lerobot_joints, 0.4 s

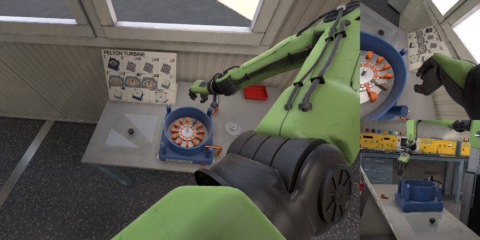R joints -48 104 114 -22 83, 436 -404 205, 12 -18 -98, 95 30 6, 23, tips 15 29 124, 23 67 125, 6 67 125, -10 40 66. Torso joints 771. Base. Head -37 57. Camera 105 -43 772, 43 -33 -84, -61 -80 0
{"j1.pos": -47.6, "j2.pos": 104.0, "j3.pos": 113.9, "j4.pos": -21.9, "j5.pos": 83.3, "grip.pos": 24, "thumb_x.pos": 15.3, "thumb_y.pos": 28.8, "thumb_z.pos": 123.6, "index_x.pos": 23.2, "index_y.pos": 67.1, "index_z.pos": 125.0, "middle_x.pos": 6.4, "middle_y.pos": 67.0, "middle_z.pos": 124.9, "ring_x.pos": -10.5, "ring_y.pos": 40.4, "ring_z.pos": 65.5, "t1.pos": 770.5, "forward.pos": 0.0, "left.pos": 0.0, "turn_left.pos": 0.0, "pan.pos": -37.3, "tilt.pos": 57.3}

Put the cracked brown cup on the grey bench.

{"j1.pos": -49.7, "j2.pos": 104.8, "j3.pos": 118.7, "j4.pos": -24.3, "j5.pos": 85.9, "grip.pos": 18, "thumb_x.pos": 15.8, "thumb_y.pos": 34.0, "thumb_z.pos": 122.7, "index_x.pos": 23.3, "index_y.pos": 65.4, "index_z.pos": 124.4, "middle_x.pos": 6.4, "middle_y.pos": 63.4, "middle_z.pos": 123.7, "ring_x.pos": -10.5, "ring_y.pos": 40.4, "ring_z.pos": 64.6, "t1.pos": 769.5, "forward.pos": 0.1, "left.pos": 0.0, "turn_left.pos": 0.0, "pan.pos": -37.3, "tilt.pos": 57.3}
